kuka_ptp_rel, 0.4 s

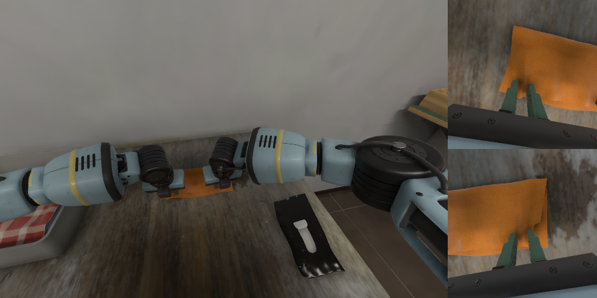R joints 117 8 -105 76 -106 64 -121, 603 14 777, 30 8 -95, 26 -97 0, 20. L joints 107 37 -92 100 60 -77 75, 572 178 777, 31 4 -95, 14 -99 0, 17. Torso joints 357. Base. Head 0 40. Camera 216 0 1268, 76 0 -64, 0 -100 0

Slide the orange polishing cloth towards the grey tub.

R: PTP_REL {A1 0.03, A2 0.58, A3 -0.02, A4 0.42, A5 -0.09, A6 -0.17, A7 -0.15}
R: GRIP(31.2)
L: PTP_REL {A1 -0.05, A2 0.35, A3 0.04, A4 0.21, A5 -0.03, A6 0.13, A7 -0.16}
L: GRIP(26.3)
